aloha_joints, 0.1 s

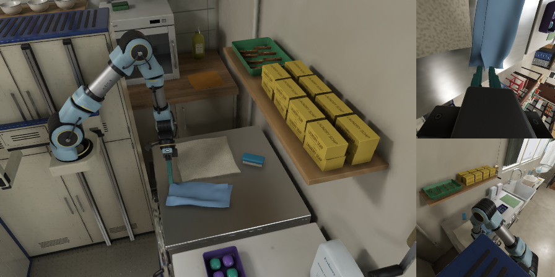R joints -12 46 -1 131 -70 43 85, 512 -224 33, -7 -68 -73, -7 -73 68, 13. Torso joints 743. Camera 498 -1153 1023, 15 75 -64, 97 -22 -4
[-0.212, 0.796, -0.024, 2.290, -1.215, 0.750, 1.486, 0.16, 0.743]

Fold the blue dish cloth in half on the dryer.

[-0.149, 0.737, 0.079, 2.286, -1.172, 0.838, 1.435, 0.16, 0.742]
